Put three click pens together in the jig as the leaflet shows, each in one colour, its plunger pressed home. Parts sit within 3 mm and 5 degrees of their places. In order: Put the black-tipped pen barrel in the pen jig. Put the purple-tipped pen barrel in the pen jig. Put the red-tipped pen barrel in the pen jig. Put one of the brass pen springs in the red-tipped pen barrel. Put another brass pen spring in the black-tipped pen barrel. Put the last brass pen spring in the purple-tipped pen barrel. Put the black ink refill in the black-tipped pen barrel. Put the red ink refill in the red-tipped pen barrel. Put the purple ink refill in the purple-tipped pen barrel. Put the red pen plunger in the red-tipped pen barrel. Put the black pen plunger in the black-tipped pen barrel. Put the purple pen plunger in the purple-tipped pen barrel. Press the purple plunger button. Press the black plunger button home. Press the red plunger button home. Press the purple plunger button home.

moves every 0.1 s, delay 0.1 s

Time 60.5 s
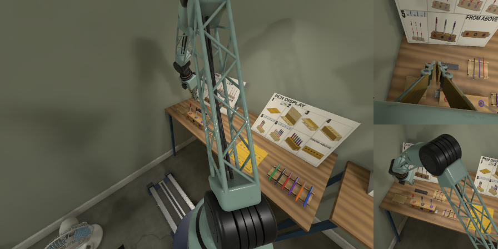C542 R520636492533591526560501420003e510482382

R501473465
R501477462
R500482459
R499486458
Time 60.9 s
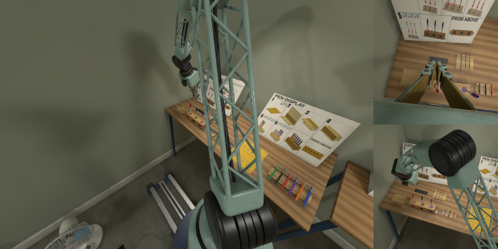C542 R520624477533591526560501420003e512470367

R499489458
R498492460
R498497466
R499501473
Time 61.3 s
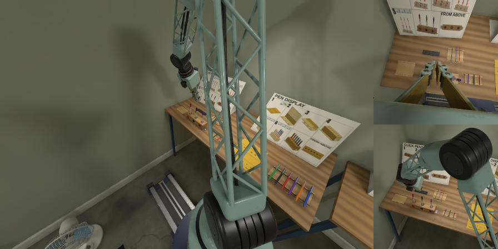C542 R519619460533590526560501420003e512461353

R499505482
R499507489
R500506495
R500504497
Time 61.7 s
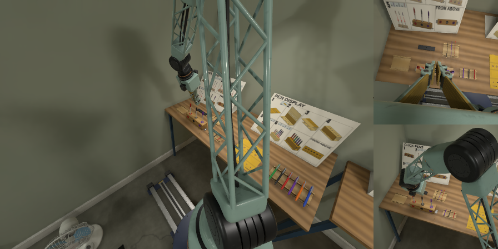C542 R519620451534591525560500420003e512459349

hold
hold
hold
R499502500
R499503500
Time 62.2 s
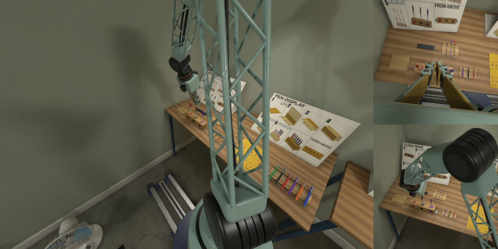C542 R519621451534591524560499420003e512460350

R499504500
R500505500
R500506500
R500506500
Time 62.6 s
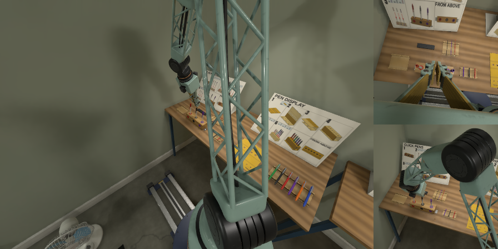C542 R518623451534591524560499420003e511460351

R500504500
R500503500
hold
hold
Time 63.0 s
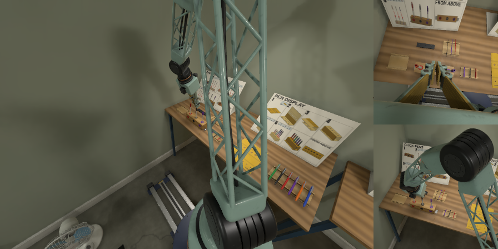C542 R519625451534591524560499420003e511461352

hold
R499500500500500500514
R500500500500500500510
hold
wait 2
